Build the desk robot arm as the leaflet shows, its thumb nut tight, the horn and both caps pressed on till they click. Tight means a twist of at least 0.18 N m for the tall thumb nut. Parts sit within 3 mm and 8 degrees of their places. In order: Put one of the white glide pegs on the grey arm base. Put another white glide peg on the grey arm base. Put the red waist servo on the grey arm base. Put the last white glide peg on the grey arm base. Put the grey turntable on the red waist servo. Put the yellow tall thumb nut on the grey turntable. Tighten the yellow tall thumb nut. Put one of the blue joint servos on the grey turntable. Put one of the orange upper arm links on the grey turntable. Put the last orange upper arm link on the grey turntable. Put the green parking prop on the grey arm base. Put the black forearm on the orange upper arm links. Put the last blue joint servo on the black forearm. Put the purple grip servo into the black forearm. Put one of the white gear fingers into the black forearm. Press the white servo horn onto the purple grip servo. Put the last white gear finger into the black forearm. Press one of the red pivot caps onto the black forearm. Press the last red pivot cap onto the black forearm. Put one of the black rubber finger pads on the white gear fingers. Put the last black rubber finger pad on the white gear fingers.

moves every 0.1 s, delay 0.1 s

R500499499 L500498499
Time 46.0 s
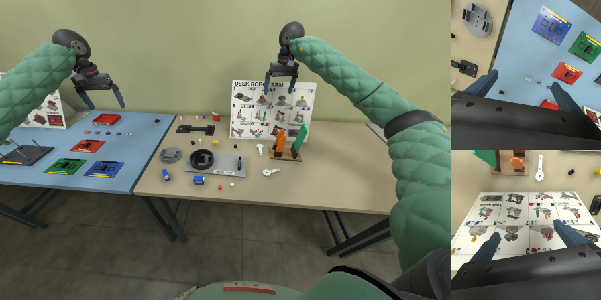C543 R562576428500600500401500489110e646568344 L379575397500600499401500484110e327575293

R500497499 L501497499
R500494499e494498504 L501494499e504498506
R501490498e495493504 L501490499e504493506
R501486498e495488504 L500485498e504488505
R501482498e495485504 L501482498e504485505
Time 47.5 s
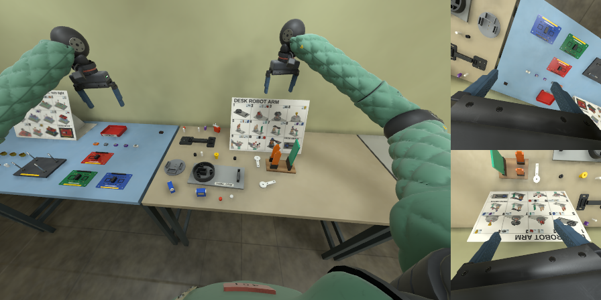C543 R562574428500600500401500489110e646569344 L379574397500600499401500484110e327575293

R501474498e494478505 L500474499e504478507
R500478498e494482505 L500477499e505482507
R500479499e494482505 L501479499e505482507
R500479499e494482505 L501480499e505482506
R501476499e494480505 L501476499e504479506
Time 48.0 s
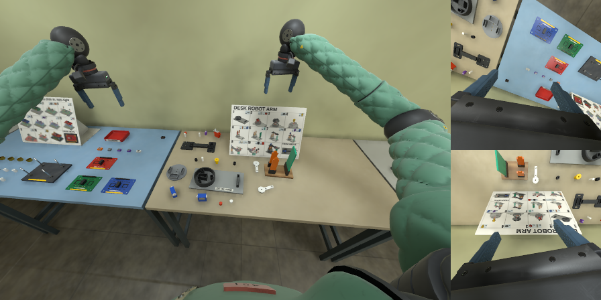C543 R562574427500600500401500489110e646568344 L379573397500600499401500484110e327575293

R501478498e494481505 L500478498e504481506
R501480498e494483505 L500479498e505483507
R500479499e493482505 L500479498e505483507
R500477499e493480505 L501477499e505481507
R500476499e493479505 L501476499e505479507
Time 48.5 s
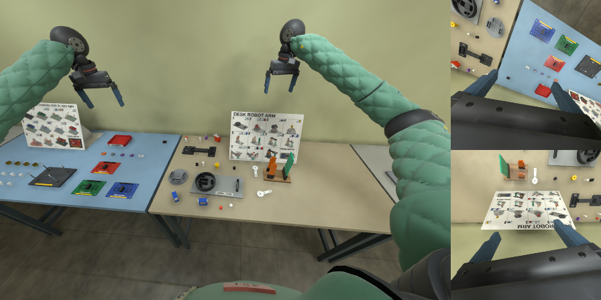C543 R562574427500600500401500489110e646568344 L379573396500600499401500484110e327575293

R501476498e494479505 L501475499e505478507
R500476498e494479505 L500476498e505479507
R501476499e493479505 L500476498e505479507
R500475499e493478505 L501475498e505478507
R500475499e493478505 L501474499e505478507
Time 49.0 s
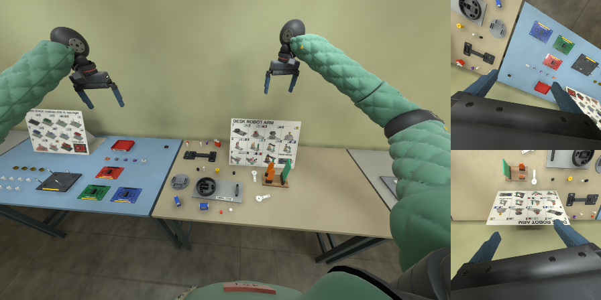C543 R562574427500600500401500489110e646569344 L379574396500600499401500484110e327575293

R500474498e493478505 L500474499e505477508
R501475498e493478505 L500475499e505478507
R501477498e494479505 L501477498e505479507
R501479499e494480505 L501479498e505480507
R500483499e494483505 L500483498e504483506
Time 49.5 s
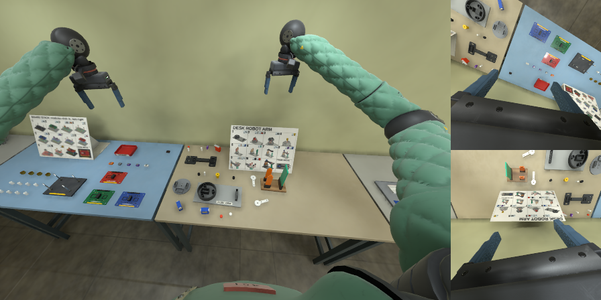C543 R562575427500600500401500489110e646569343 L379574396500600499401500484110e327575293

R500487499e493488505 L500487499e505488507
R500492499 L501491499e505494507
L501495499
R501498498
hold
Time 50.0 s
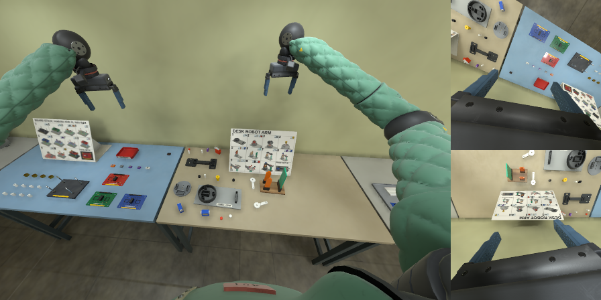C543 R562576427500600499401500489110e647568343 L379575396500600499401500484110e327575292

hold
hold
B501499499
B504495492
B509487481
R504500501 B515479469
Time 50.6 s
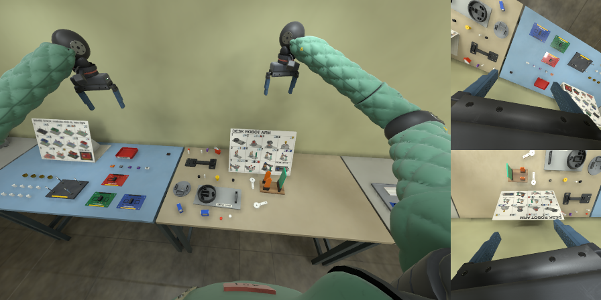C543 R562575427500600500401500489110e648568344 L379575396500600499401500484110e328575293

B519473461
B522469455
B522468455
B521469456
B518474462
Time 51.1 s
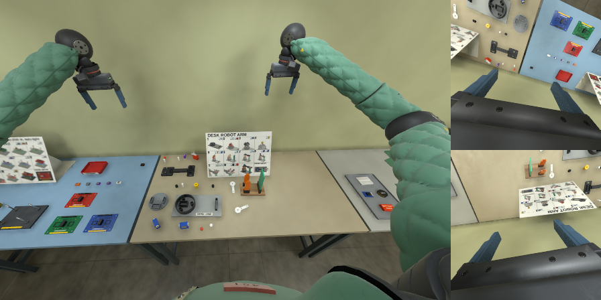C543 R563577427500600499401500489110e647568342 L380575397500600498401500484110e327574292

B513482471
B507490484
hold
hold
hold
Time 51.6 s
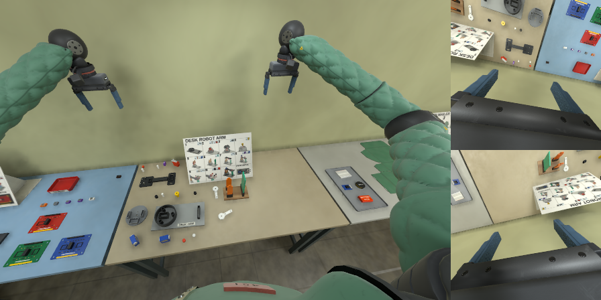C543 R560576426500600500401500489110e644568342 L377575395500600499401500484110e324574289

hold
hold
hold
hold
hold
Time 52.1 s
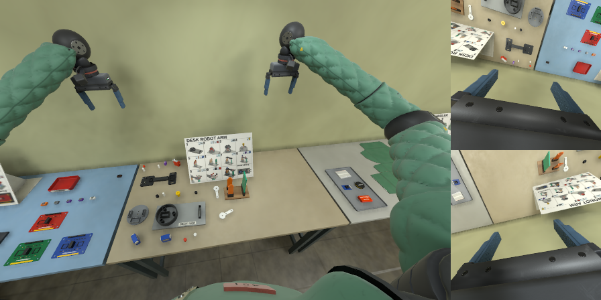C543 R562576427500600499401500489110e647568343 L379575396500600498401500484110e327574292

hold
hold
R493503496e494496506 L498505500500501500500e503498505
R487509495e495491506 L498514503500502500500e500491502
R479516491e494486506 L496525504500504500500e496486498
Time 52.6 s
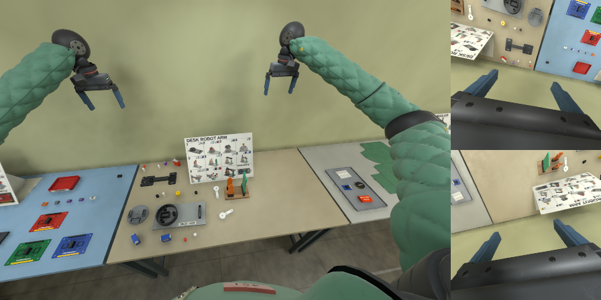C543 R561576427500600500401500489110e647567343 L379576396500600499401500484110e327574292

R471520488e493484508 L494534504500505500500e495485495
R463526485e488490511 L492542505501506500500e497494496
R457530483500501500460e481503515 L490549507501507500460e501508499
R452533481500501500460e475514518 L490555508500508500460e505518504
R450534481500500501460 L491557509500509500460e507522506
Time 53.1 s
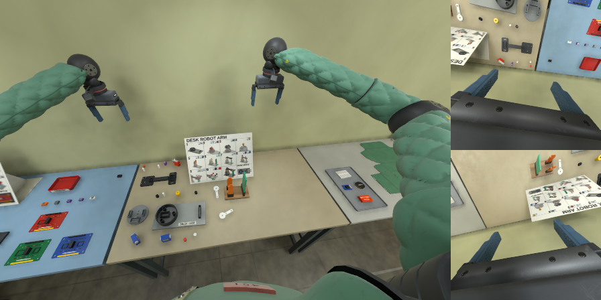C543 R545588421501600500401500489110e645562346 L375595400500600499400500494107e323569287

R449534481500500501460 L491558510500509500460e508522507
R451534480500500500460 L492556509501508500460e509521509
R451535479500500500460 L492556509501508500500e510522509
R454533480 L492554510501509500500e512523512
R454534479 L491556510500509500500e514523514
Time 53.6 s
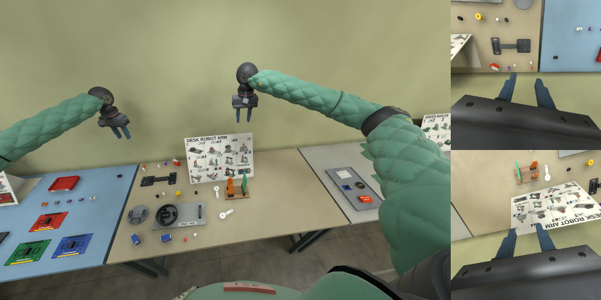C543 R520607412501600500401501490031e632570353 L370625405500600498400500509030e325579286

R454534480500501501500 L491558510500509500500e515524515
R453533481 L491557510501508500500e516524516
R454533481 L492555510501508500500e517524516
R454533481 L492555508501508500500e518524516
R454535480 L492556508501509501500e520525517
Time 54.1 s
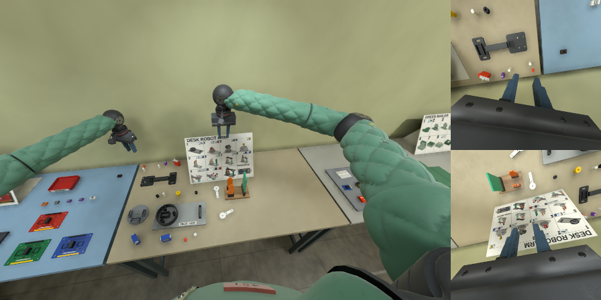C543 R496624402500600499400500491030e616580360 L365655410500600498403501524030e330589289

R453533481 L492555507501508501500e521524518
R453532481 L493552508501507500500e523524520
R453533481 L494548506501506500500e523524519
R454535481 L496543504501505501500e522522517
R454534480500501500500 L499533500
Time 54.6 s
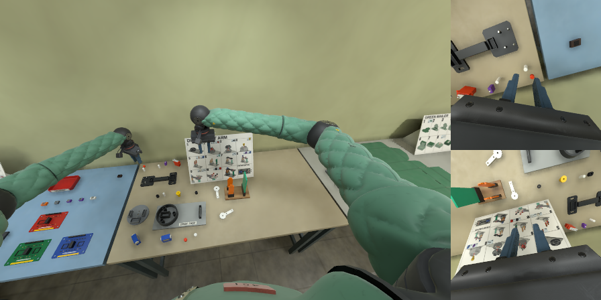C543 R471643393500600499400500491030e596591364 L360684415500600499407501537030e337600294

R454532480 L502521499
R452533479 L502511498500500500500
R453533481501500501500 L502504499
R453534481
R454536482e449526491
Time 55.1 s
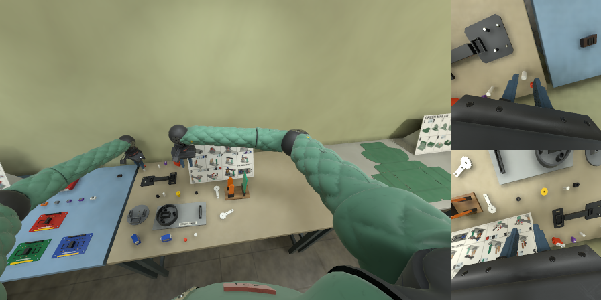C543 R447661384501600499400501492030e573602365 L360695415500600499408500539030e341605295

R453537482 L501498499
R453538482500501501500
R456535483
R459536482
R463535483
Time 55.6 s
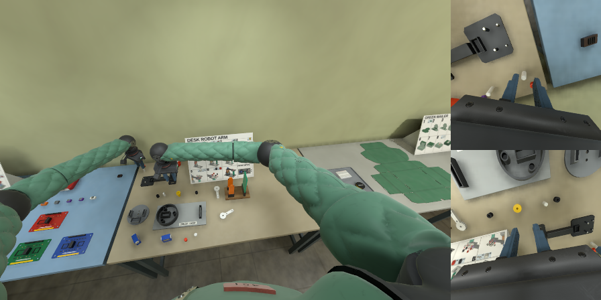C543 R423680375500600499400500493030e550612360 L361695415500600499408500539030e341605296

R470532486
R479527490
R490521494501500500500
R497512497e487510491
R500506499
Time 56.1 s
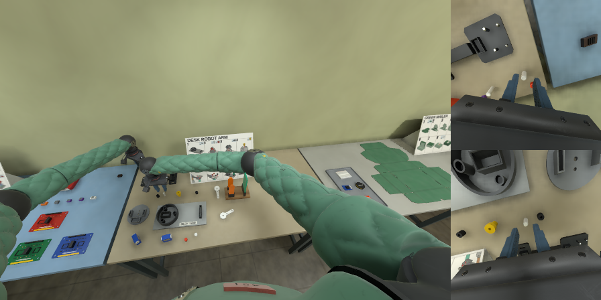C543 R409696369500600499400500492030e535619354 L361695415500600499408500539030e342605296

hold
R501499499
hold
hold
hold
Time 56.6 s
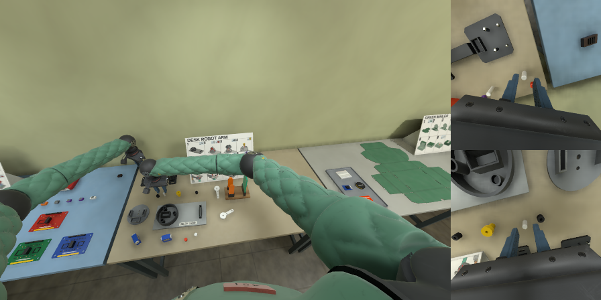C543 R408698369500600500400500493030e534621353 L361695415500600499408500539030e341605296

hold
R502497499 L502497499
R503496499 L503496499
L503496498
hold
R502498499
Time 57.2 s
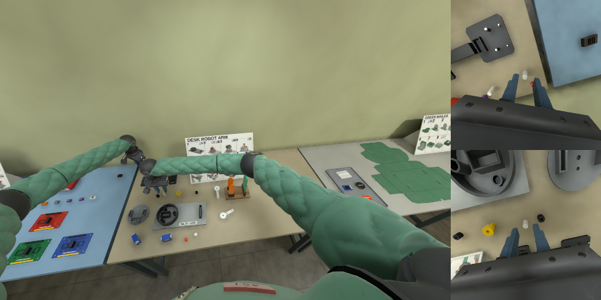C543 R409698369500600500400500492030e534620353 L361695415500600499408500539030e341605296

hold
R502500499
R501508500
R502516501
R502518501500501501500
R502516500500501501491
R502509499
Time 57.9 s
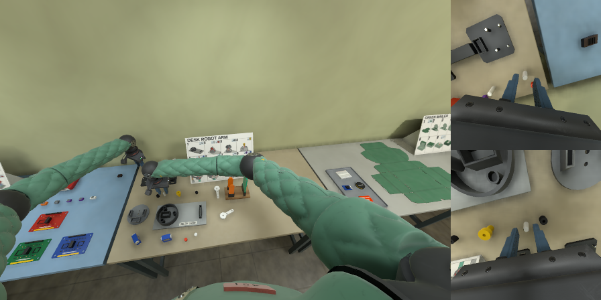C543 R409703370500600500400500493030e534622352 L361695415500600499408500539030e341605296

R501503499
hold
hold
R501498499500500500479
hold
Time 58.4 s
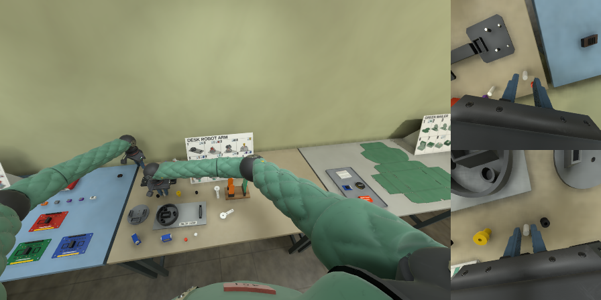C543 R409706370500600500400500493021e534624351 L361695415500600499408500539030e341605296

hold
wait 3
R501491498
R502483496
R504475487
R507472476
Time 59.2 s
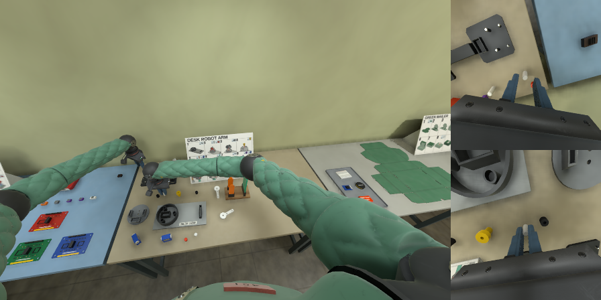C543 R409703369500600500400500493011e535622352 L361695415500600499408500539030e341605296

R510473462e508501501
R513475450e509505499
R515478443e509507497
R515481442500499499500e507507497
R514489446
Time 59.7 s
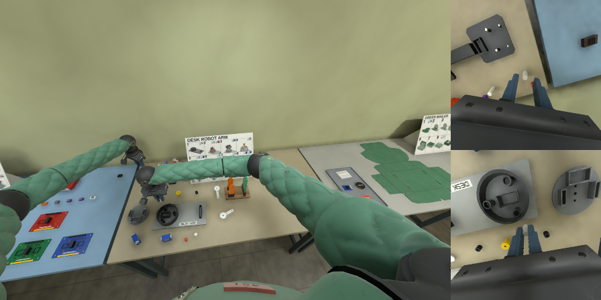C543 R414691350499600500400499493011e542622354 L361695415500600499408500539030e341605296

R512497452
R509506468 L501498500
R506513482
R504513492
R502507497
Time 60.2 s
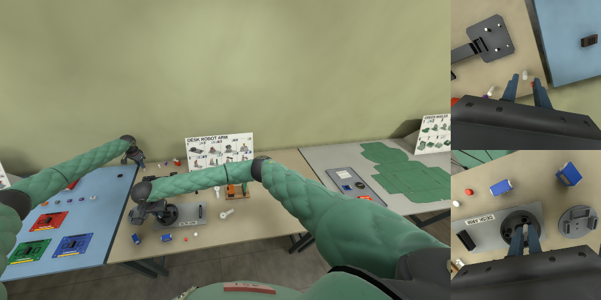C543 R419691330500600500400500493011e544626352 L361695415500600499408500539030e341605296

R501502499
hold
hold
hold
R502499498
R502502498500500501500
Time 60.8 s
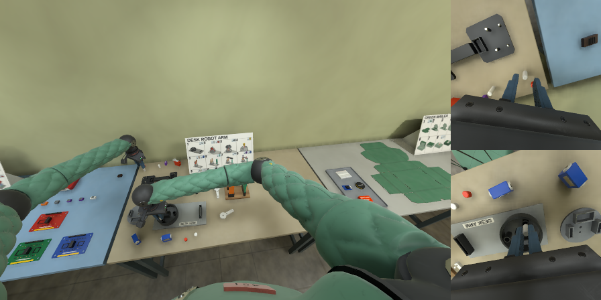C543 R419693330500600500400500493011e544627351 L361695415500600499408500539030e341605296

R502504498
R502504499
R501504499
R500505499
R500505499
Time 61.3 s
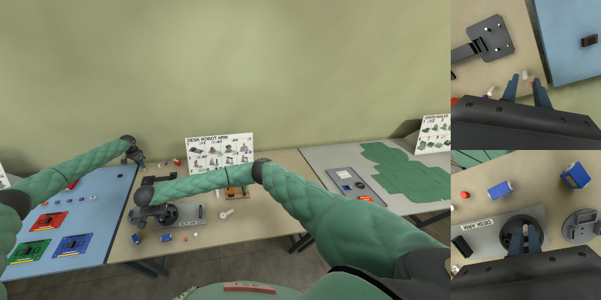C543 R419696329500600500400499493011e545628351 L361695415500600499408500539030e341605296

R501505499
R502506498
R502505499e497506495
R501504499
R501502498
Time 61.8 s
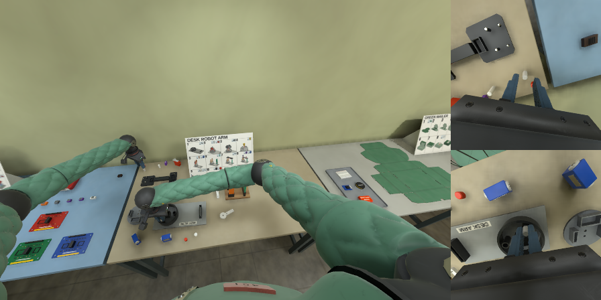C543 R419699329499600500400499493011e545630349 L361695415500600499408500539030e341605296

hold
hold
R501500499500500500515 L502506501
R501500499500500500511 L504514503
L504517502
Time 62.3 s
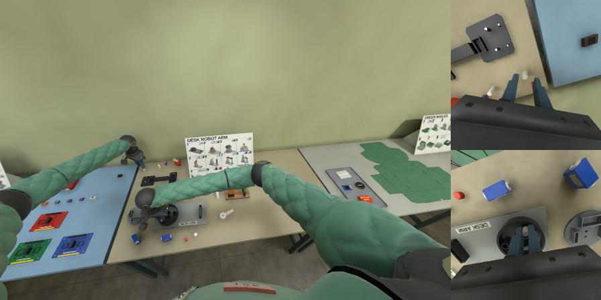C543 R419700330500600500400500493011e545631349 L361696416500600499408500539030e342605297

R501498499 L503513501500500500491
L500507499
hold
hold
L502498499501500501479
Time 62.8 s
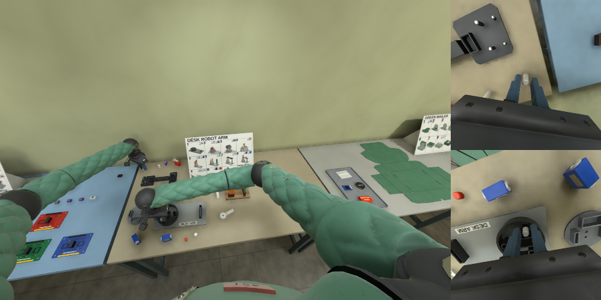C543 R419700329500600500400500493022e545631349 L362702416500600499408501539021e345608298

hold
hold
hold
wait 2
R501491499 L502491497
R503483500500501500500 L505484494500501500500
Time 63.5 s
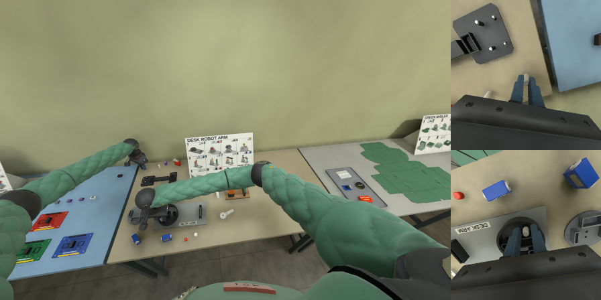C543 R419700329500600500400500493022e545631349 L362702417499600499408500539011e344608298

R510475504500505500500 L512479486500505500500
R520472509500510500505 L522479477500509500500e491494493
R533471517500516500500 L532480466500513500500e487492487
R544475523500521500500 L537482460499515500500
R551477527500524500497e549500502 L542485456499516500500
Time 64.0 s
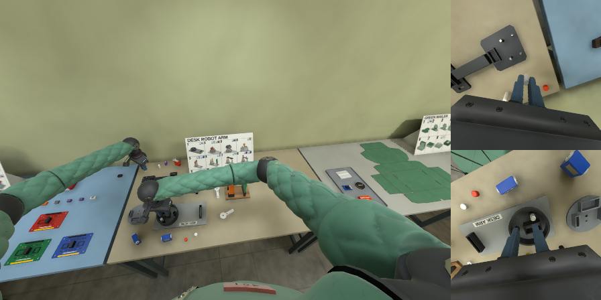C543 R427689333499600500400499506027e553627352 L370694408499600500413499549011e338604291

R552480526500525500500 L544488456499517499500
R552482527500526500500 L544489456499517499500
R552483528500526500500 L542489456499517499500
R553484528500526499500 L542490456500517500500e495498492
R553485529500527499500 L541491455500517500500e495497493
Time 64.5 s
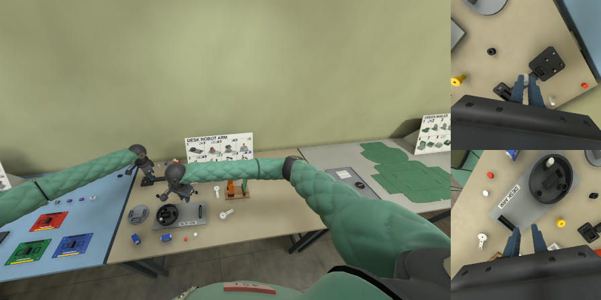C543 R452679349499600500413499549024e580626352 L390688386499600500431500572011e330602281

R553485530500527500500 L541491455499518500500
R556484531500527500500 L542492454499518500500
R556485529500526500500e545495487 L542493455499517500500
R555487529500526500500 L543495454500517500500
R554488529500527500500 L543497453500517499500
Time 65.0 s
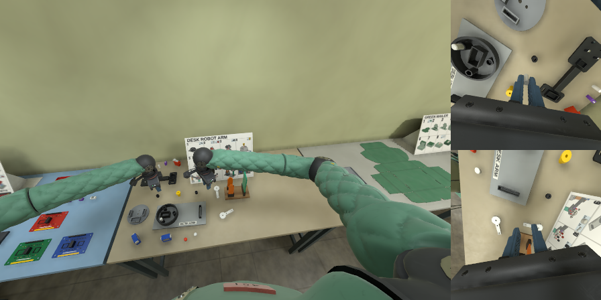C543 R480671365499600500445499583024e606623347 L410684363498600500456499590011e326600276

R552489530500527500500 L542498454500517499500
R547494526500524499500 L538501458499516500500e507509506
R540499521500520499500 L533505464499513500500e508509508
R527506514500514500500 L523509475500509500500
R515511508500508500500 L513512486500505500500
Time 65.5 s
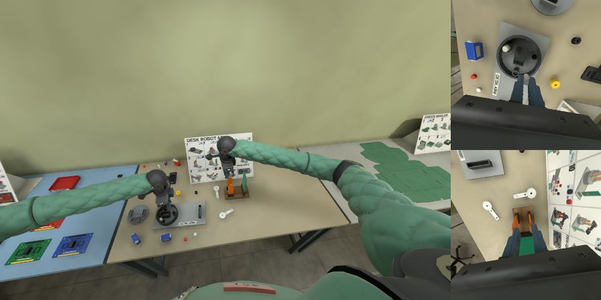C543 R504668379500600500485500599024e625620339 L429685342499600500483500599011e327604276

R506510502 L505510493
R502506500 L501505497
hold
R501500498 L501499499
R501499498 L501499499
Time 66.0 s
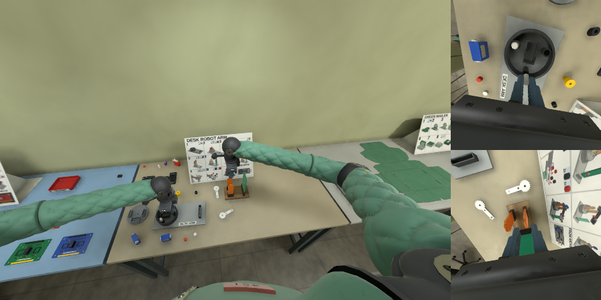C543 R509672381500600500493500600024e627620337 L432689338499600500487500599011e328606276

hold
hold
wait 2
R500499499 L500499499
hold
hold
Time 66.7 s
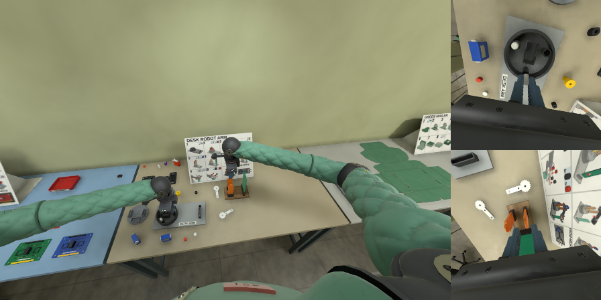C543 R508672381500600500492500600024e627621337 L431689338499600500487500599011e328607276

hold
L501502499
L501505498
hold
hold
L501499499
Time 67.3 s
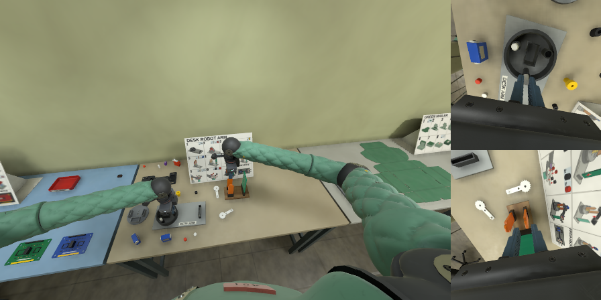C543 R508672381500600500492500600024e627621337 L431691338499600500487500599011e328607275

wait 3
L501500500
L502502500
L502504499
L502504499
L501504500
L501504500
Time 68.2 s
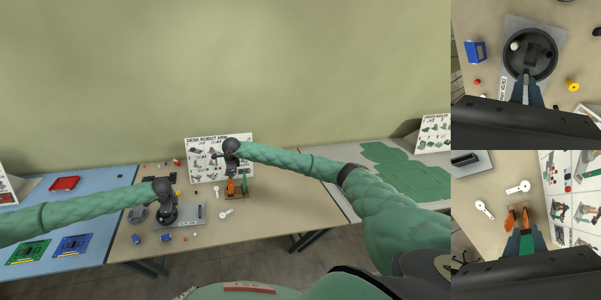C543 R508672381500600500492500600024e627621337 L432693338499600500487500599011e329608276

L501504499
L501504499500500500500
L501503499
hold
hold
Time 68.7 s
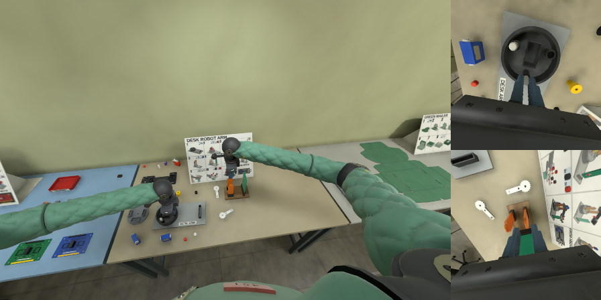C543 R508672381500600500492500600024e627621337 L432695338499600500487500599011e330609276

L501501499500500500515
R501499499 L500500499500500500511
hold
hold
hold
hold
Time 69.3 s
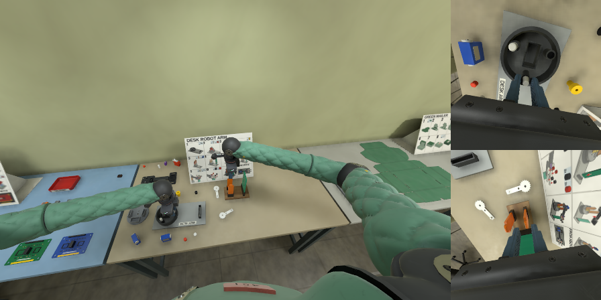C543 R508672381500600500492500600024e627621337 L432696338499600500487500599022e330609276

hold
hold
L501491499
L501483501500501500500
L499475510500503501500
L496474521501505501516
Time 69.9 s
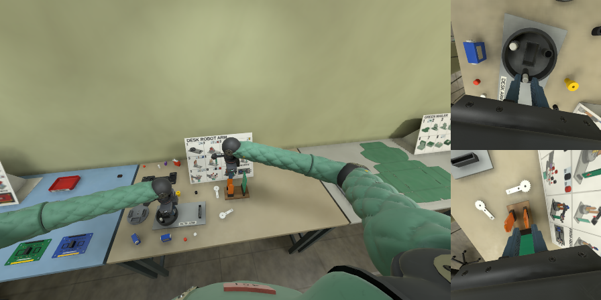C543 R508672381500600500492500600024e627621337 L432692339499600500488500599022e329608276

L493477538501507502500
L491482551501510503500e511489531
L491486559502511504500e515490536
L490489559502512504500
L489491558502512504500
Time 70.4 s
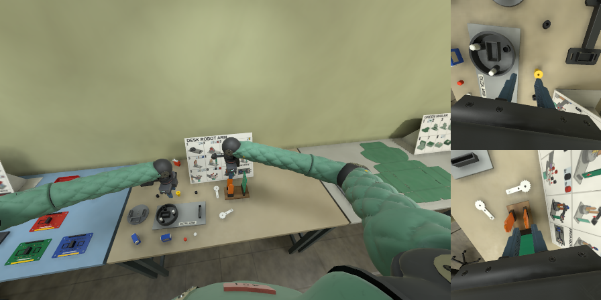C543 R508672381500600500492500600024e627621337 L427682362495600502504498600038e332602286

L488490559501512504500
L488491560502512505500
L490492561502512505500
L490495561502512505500e527494537
L489496562501512504500e529493538
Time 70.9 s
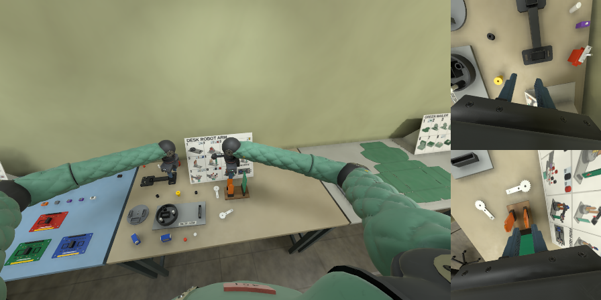C543 R508672381500600500492500600024e627620337 L421679393488599506525497597038e340599301

L489498561501512504500
L490500559501511505500
L492503555501510505500
L494507547501509504500
L496512531501506503500
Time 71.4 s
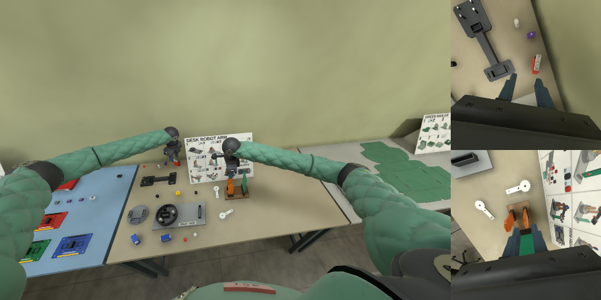C543 R508672380500600500492500600024e627620336 L416680423483598509544500590038e354596317

L498514516502504502500
L499511504
L499506500501500500500
hold
hold
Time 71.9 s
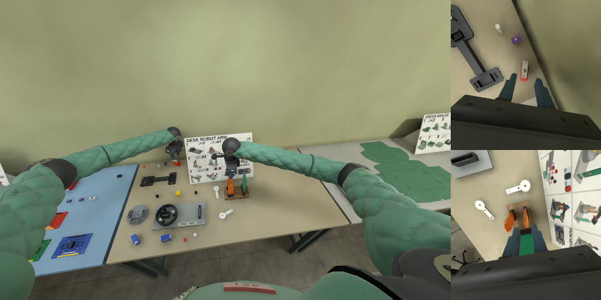C543 R508672380500600500492500600024e627620336 L415685430481598511548500588038e360598321

hold
L501507498e510504506
L501515497
L501522497
L501524498
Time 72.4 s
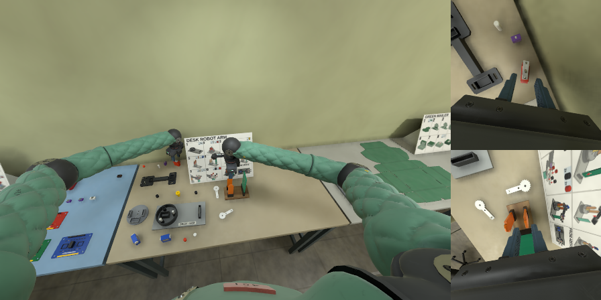C543 R508672380500600500492500600024e627620336 L415690429481598511548500588038e361599322

L500521498
L500514498501499500491
L500508499
L500503499500500500500
hold
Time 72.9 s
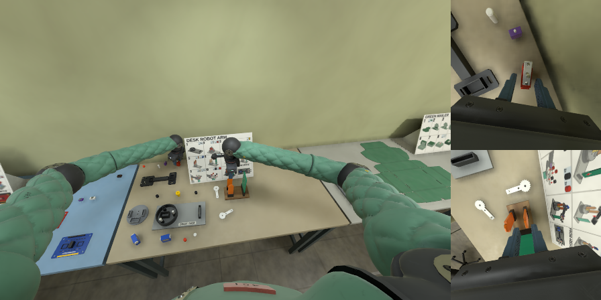C543 R508672380500600500492500600024e627620336 L415699429481598511547499588038e364604321

hold
hold
L500498499500500500471
hold
hold
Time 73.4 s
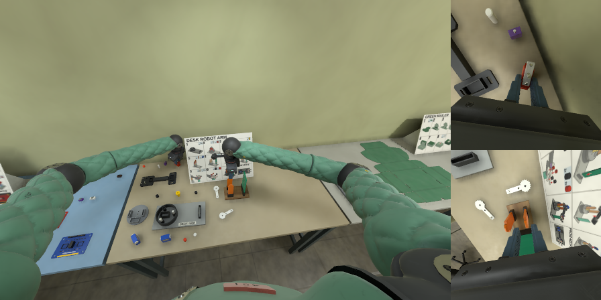C543 R508672380500600500492500600024e627620336 L415699429481598511548500588019e364604322

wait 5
L500498498
hold
hold
hold
L501491498501498500500
L501485495501495499500
L500482489502489497500
